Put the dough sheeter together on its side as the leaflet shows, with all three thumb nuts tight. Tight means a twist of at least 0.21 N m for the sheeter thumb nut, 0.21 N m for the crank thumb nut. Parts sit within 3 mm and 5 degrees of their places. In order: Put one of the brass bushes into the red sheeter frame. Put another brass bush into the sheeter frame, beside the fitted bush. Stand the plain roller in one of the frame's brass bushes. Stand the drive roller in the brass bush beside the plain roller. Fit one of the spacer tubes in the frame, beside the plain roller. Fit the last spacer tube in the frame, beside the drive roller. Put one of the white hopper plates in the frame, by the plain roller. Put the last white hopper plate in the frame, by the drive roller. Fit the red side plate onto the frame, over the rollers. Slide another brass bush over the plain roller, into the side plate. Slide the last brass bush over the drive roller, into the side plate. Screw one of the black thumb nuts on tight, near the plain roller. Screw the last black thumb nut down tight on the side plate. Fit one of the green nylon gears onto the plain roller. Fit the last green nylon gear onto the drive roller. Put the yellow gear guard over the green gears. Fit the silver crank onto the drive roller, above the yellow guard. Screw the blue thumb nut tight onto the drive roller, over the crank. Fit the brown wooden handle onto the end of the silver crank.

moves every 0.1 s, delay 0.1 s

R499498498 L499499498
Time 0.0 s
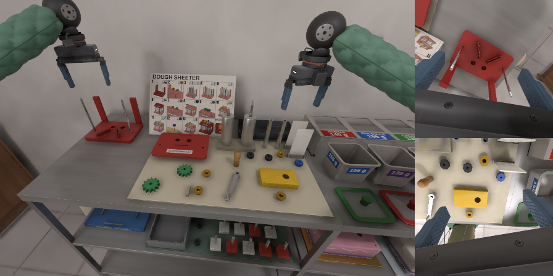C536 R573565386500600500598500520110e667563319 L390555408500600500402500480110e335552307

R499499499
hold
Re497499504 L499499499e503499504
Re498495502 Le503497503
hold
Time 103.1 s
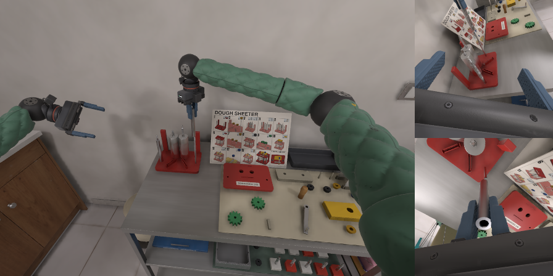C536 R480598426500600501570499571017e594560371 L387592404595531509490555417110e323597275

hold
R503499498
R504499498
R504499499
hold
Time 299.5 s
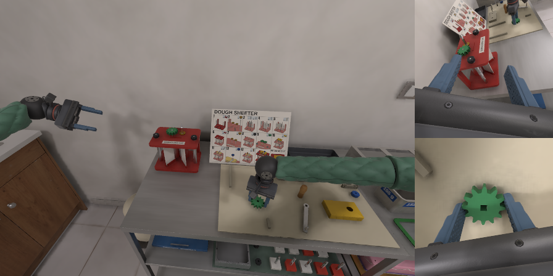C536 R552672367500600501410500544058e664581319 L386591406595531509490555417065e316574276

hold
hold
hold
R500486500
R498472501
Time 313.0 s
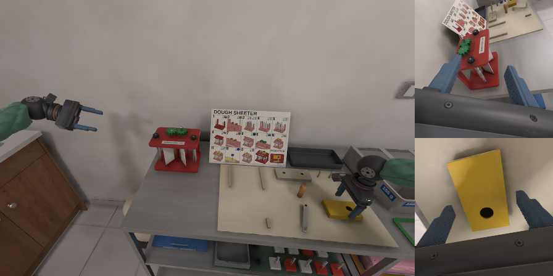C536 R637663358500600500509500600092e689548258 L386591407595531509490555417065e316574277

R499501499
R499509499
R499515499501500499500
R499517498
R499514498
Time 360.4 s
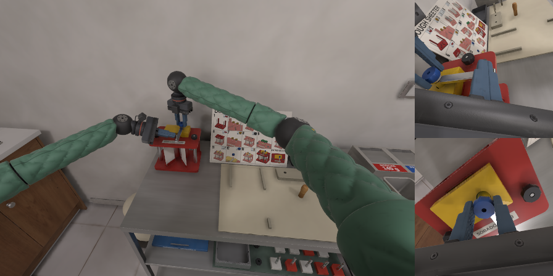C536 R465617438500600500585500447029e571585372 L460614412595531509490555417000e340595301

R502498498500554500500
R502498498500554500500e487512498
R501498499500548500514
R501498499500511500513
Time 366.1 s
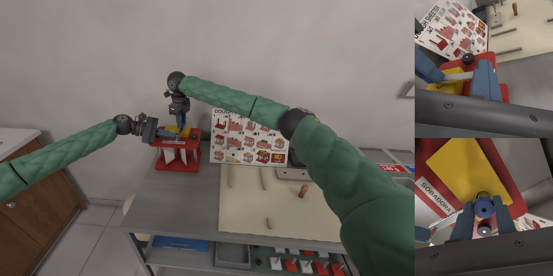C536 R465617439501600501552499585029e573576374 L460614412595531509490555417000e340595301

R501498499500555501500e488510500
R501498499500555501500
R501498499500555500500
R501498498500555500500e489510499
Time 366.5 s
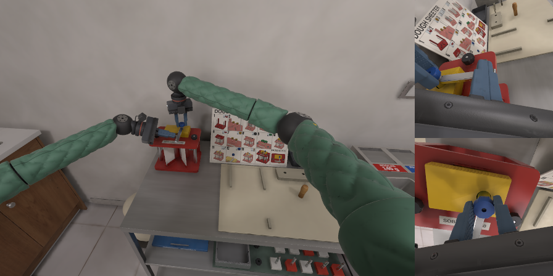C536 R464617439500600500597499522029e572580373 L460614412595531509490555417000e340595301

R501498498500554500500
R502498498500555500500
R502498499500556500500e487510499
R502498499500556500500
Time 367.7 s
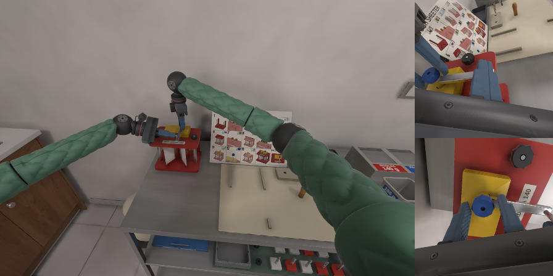C536 R465617439500600500540500408041e570588372 L460614412595531509490555417000e340595301

R501499498499444500500
R501498499500445500500
R501498499500445500500
R501499498500445500500e495492502
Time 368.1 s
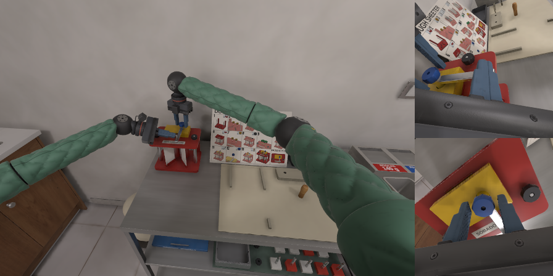C536 R465617439500600500593500464041e572583373 L460614412595531509490555417000e340595301

R502498499499444500500
R502498499500445500500
R501498499500445500500e494492502
R501498499500446500500
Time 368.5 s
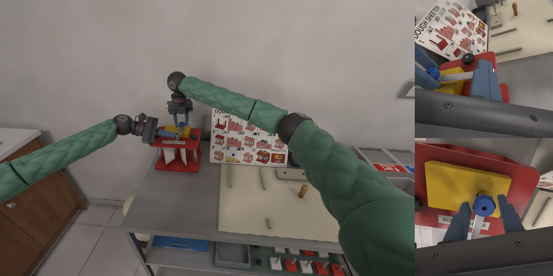C536 R465617438500600500591500542041e573580373 L460614412595531509490555417000e340595301

R501497499500444500500
R502498499500445500500e493494502
R502499499500445500500
R502499499500444500500
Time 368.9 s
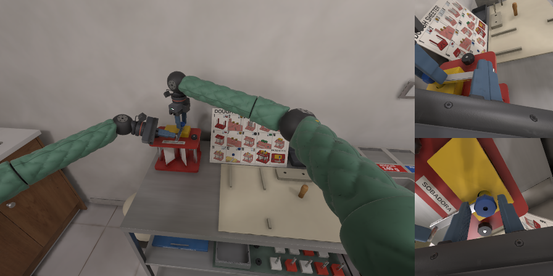C536 R465617438500600500535499594041e574576374 L460614412595531509490555417000e340595301

R501499498500444500500e492494502
R501498499500445500500
R501497499500446500500
R501499498500445500500
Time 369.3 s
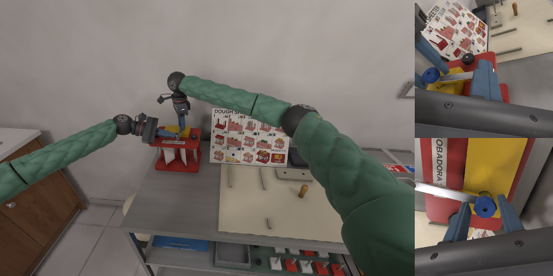C536 R465617438500600500457500590041e575572374 L460614412595531509490555417000e340595301

R502499499500445500500e491497502
R502499499500445500500
R501498499500444500500
R501498498500445500500e491495502
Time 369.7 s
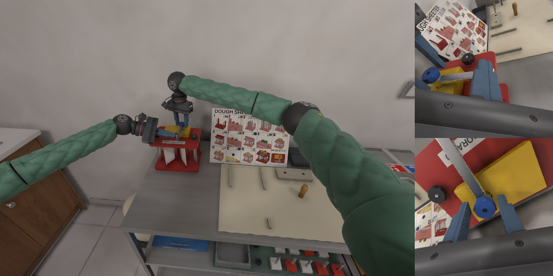C536 R465617438500600500405500533041e575570374 L460614412595531509490555417000e340595301

R501498499500446500500
R501498499500445500500
R501499499500448500500
R501498500500468500500
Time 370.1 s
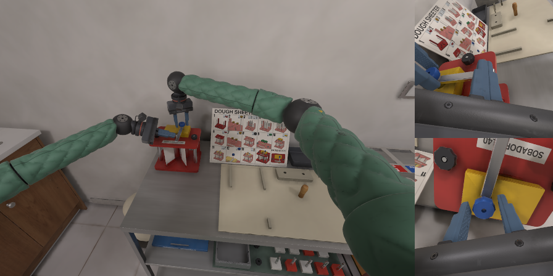C536 R465617438500600500411500455041e575568375 L460614412595531509490555417000e340595301

R502498499500487501500
hold
R501499499500500500475
hold
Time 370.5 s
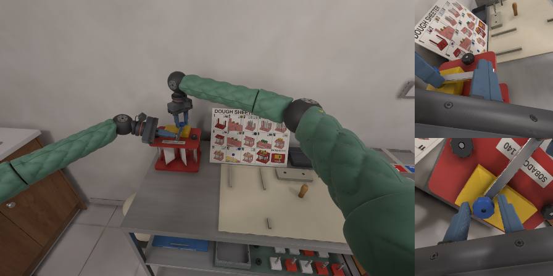C536 R465617438500600500427500431041e576568374 L460614412595531509490555417000e340595301

hold
hold
hold
hold
R502498499500522500500e491501501
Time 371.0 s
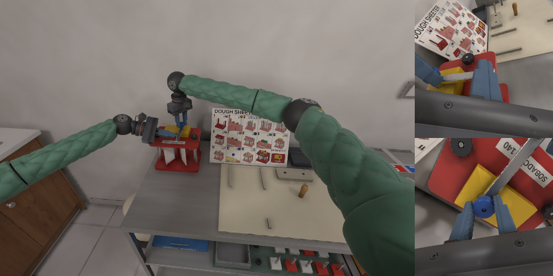C536 R465617439500600500427500431029e575568375 L460614412595531509490555417000e340595301

R502498499500544500500
R502498499500554500500
R501498498501555500500
R501498498501554500500e489507501
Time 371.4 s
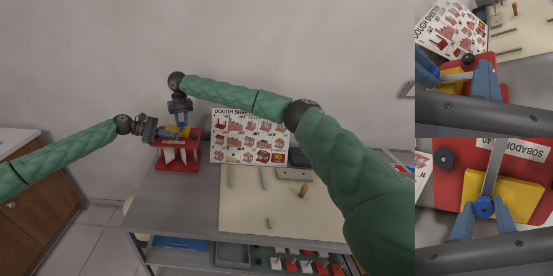C536 R465617439500600500403500475029e575569374 L460614412595531509490555417000e340595301

R501498499500554500500
R501498499500555500500
R501498499500555500500e488507501
R502498498500556500500
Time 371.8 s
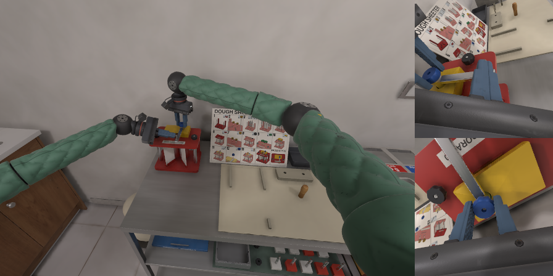C536 R465618438500600501414499550029e575571374 L460614412595531509490555417000e340595301

R502498498500555500500
R502498498500555500500e488507501
R501498499499555500500
R502497499499555500500
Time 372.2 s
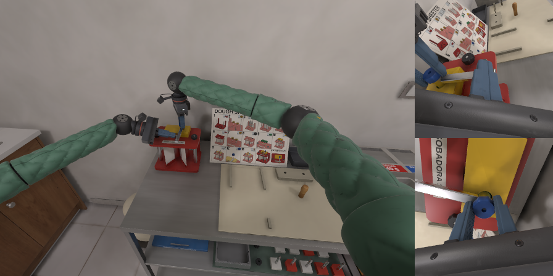C536 R465617438500600501476499597029e575574374 L460614412595531509490555417000e340595301

R502497499499556500500e488509500
R502497498500556500500
R502497498500555500500
R502497498500555500500e488509500
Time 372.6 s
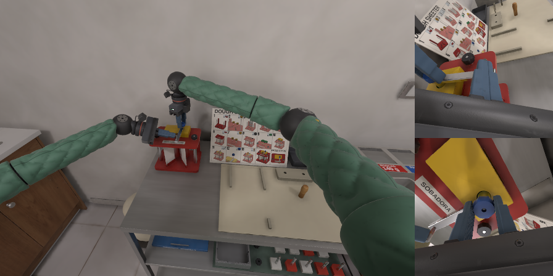C536 R465618438500600501552499585029e574576373 L460614412595531509490555417000e340595300

R502497499500555501500
R501497499500555500500
R501497499500555500500e487508500
R501497499500556500500
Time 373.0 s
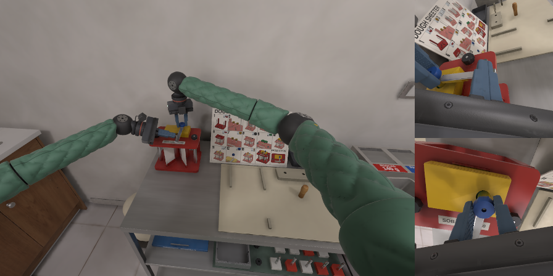C536 R465618438500600500597500523029e573580373 L460614412595531509490555417000e340595300

R501497498500555500500
R501497498500556500500e487511499
R501497499500555500500
R501497499500556500500
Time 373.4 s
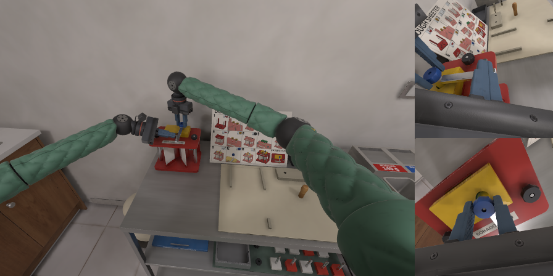C536 R465618438500600500585500447029e572584372 L460614412595531509490555417000e340595300

R501497499500555500500e487509499
R501497498500554500500
R501497498500548500514
R501497499500512500512
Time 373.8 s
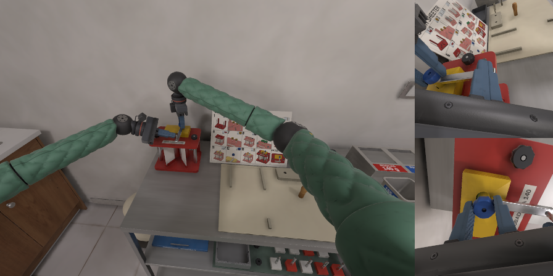C536 R465618438500600500521500402029e570588371 L460614412595531509490555417000e340595300

R501497499499471500500e493491503
R502498499499449500500
R502498499500445500500
R502499500500444500500
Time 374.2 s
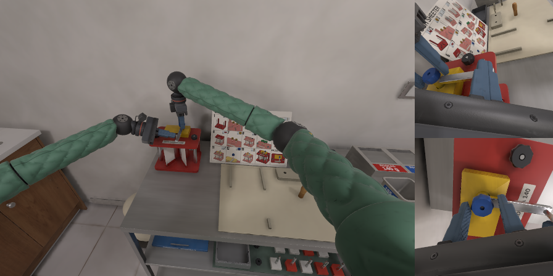C536 R465617438500600500540500408041e570587372 L460614412595531509490555417000e340595301

R501499499500444500500e495490503
R501499499500445500500
R501497499500445500500
R501498498499444500500e493490503
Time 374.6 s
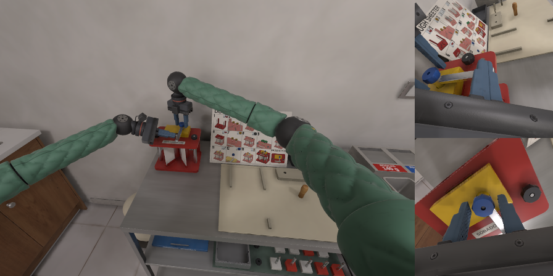C536 R465617439500600501593500464041e572583373 L460614412595531509490555417000e340595301

R501498499499444500500
R501498499500445500500
R502499499500445500500e494493502
R502499499500445500500
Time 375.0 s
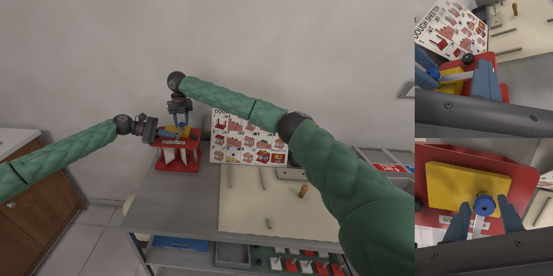C536 R464617439500600500591499542041e573579373 L460614412595531509490555417000e340595301

R502497499500445500500
R501498498500446500500
R501498499500446500500e492494502
R501499499500444500500
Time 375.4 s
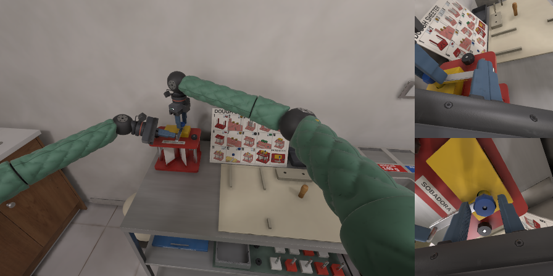C536 R465617438500600500535499594041e574576374 L460614412595531509490555417000e340595301

R501498499500445500500
R501498498500446500500e492494502
R501497499500445500500
R502498499500445500500
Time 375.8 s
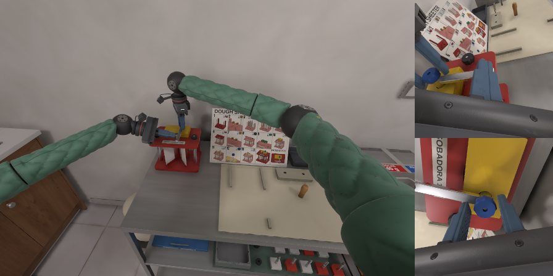C536 R465617438500600500457500590041e574572374 L460614412595531509490555417000e340595301

R501499499500445500500
R501498499500445500500e491495502
R501498499500444500500
R502498499500445500500
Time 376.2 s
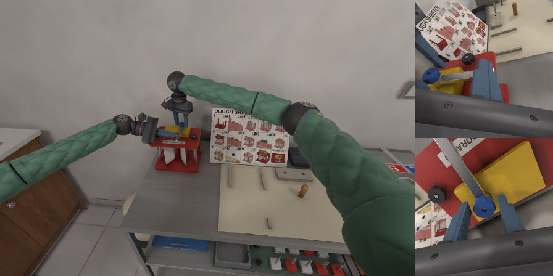C536 R465617438500600500406500533041e575570374 L460614412595531509490555417000e340595301

R502499498500444500500
R501499499500446500500e492497501
R501499499500449500500
R501498499500467500500
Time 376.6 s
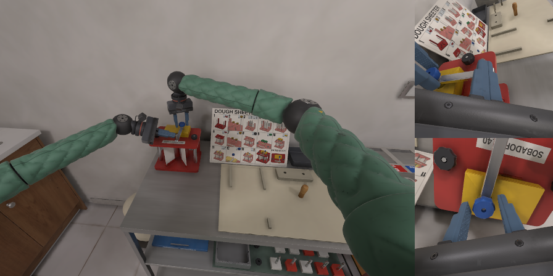C536 R465617438500600500410500456041e575568374 L460614412595531509490555417000e340595301

R501498498500487500500
hold
R501498499500500501475
hold
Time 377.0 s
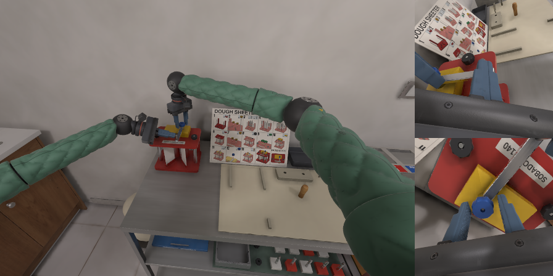C536 R465617438501600500427501431041e575567375 L460614412595531509490555417000e340595301

hold
hold
hold
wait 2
R501498499500522500500
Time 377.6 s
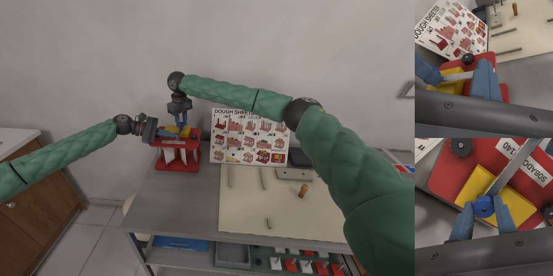C536 R465617438500600500427500431029e575567375 L460614412595531509490555417000e340595301

R501498499500544500500
R501498499500554500500e489506501
R502498499500555500500
R502498499500555500500
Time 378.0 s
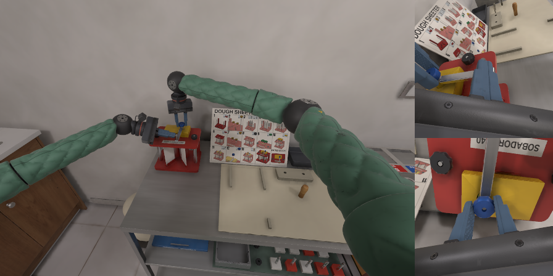C536 R465617438500600500401500485029e575568374 L460614412595531509490555417000e340595301

R502498499500554500500e490508500
R502498498500555500500
R502498498500555500500
R502498499499556499500e487506501
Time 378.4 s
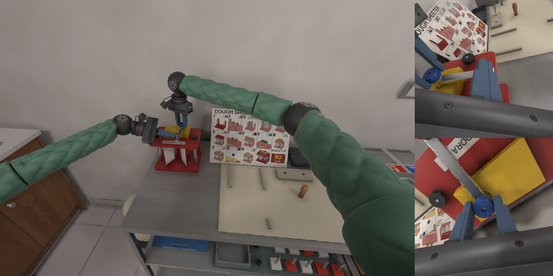C536 R465617438499600501420499559029e575571374 L460614412595531509490555417000e340595301

R502498499499555500500
R501498499500555500500
R502498498500554500500
R502498499500556500500e489508500
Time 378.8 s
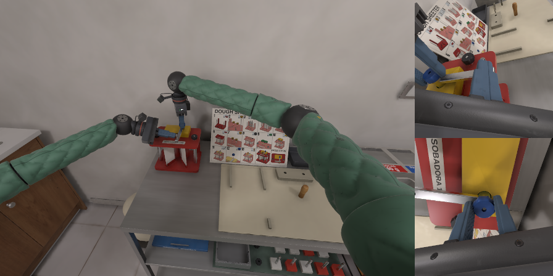C536 R465617438500600501486499599029e575573374 L460614412595531509490555417000e340595301

R501498499499555500500
R501498499499556500500
R501498498500556500500e488509500
R502498498500555500500
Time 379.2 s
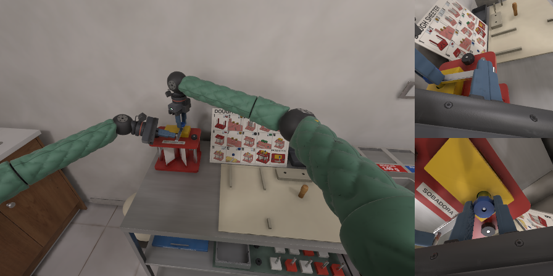C536 R465617438500600500560499580029e574576373 L460614412595531509490555417000e340595301

R502498499500555500500
R501498499500556500500e487509500
R501498499500555500500
R501498499500556500500
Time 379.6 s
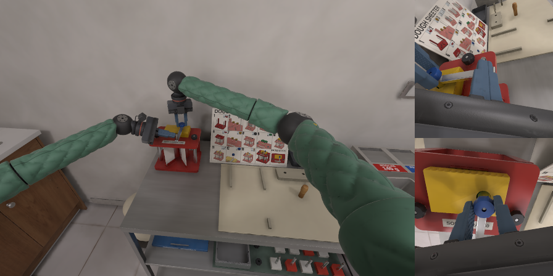C536 R465617438500600500599500513029e573579373 L460614412595531509490555417000e340595301

R502498499500556500500e488510499
R501498499500556500500
R501498498500555500500
R501497498500555500500e487511499
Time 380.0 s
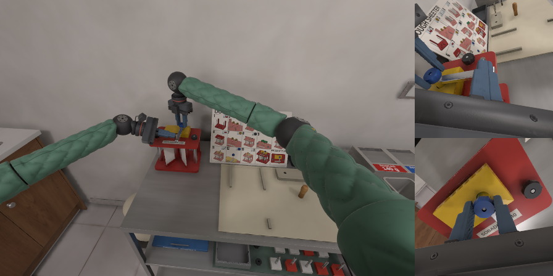C536 R465618439500600500579500439029e572584372 L460614412595531509490555417000e340595301

R501497498500556500500
R501497498500556500500
R501498498500549500515e487509499
R501498498500510500512
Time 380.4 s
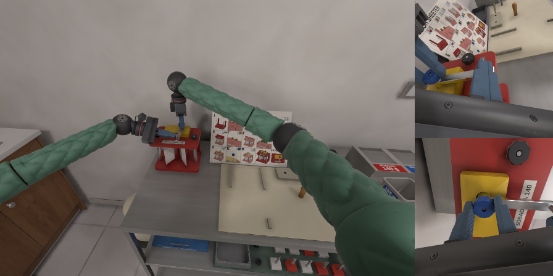C536 R465617438500600501513501401029e570589371 L460614412595531509490555417000e340595300

R501498499499473500500
R502498499499463500500
R502498500500473500500
R501499499500480500500
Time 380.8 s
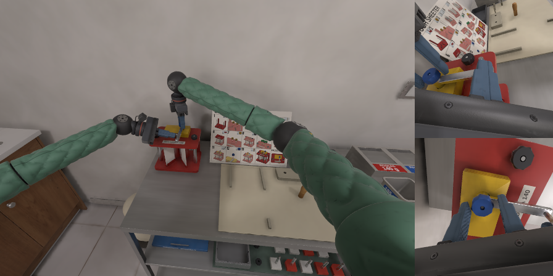C536 R465617438500600500537500407041e570588372 L460614412595531509490555417000e340595301

R501499499500481500500e494494502
R501499499500482500500
R502498499500480500500
R501498498500467500500
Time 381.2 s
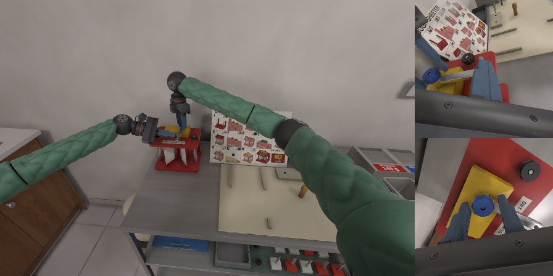C536 R465617439501600500561500421041e571585372 L460614412595531509490555417000e340595301

R501497499500453500500
R501498499500447500500e494490503
R502499499500445500500
R502499499500444500500
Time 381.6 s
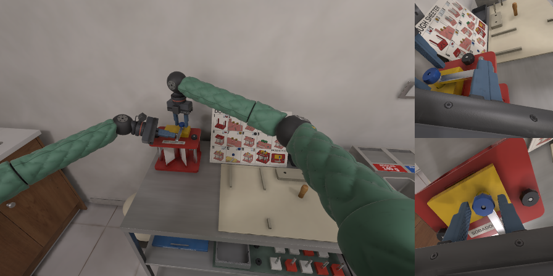C536 R465617438501600500597499475041e572582373 L460614412595531509490555417000e340595301

R501498499499444500500e493493502
R501498499499444500500
R501498499500444500500e494492502
R501499499500444500500
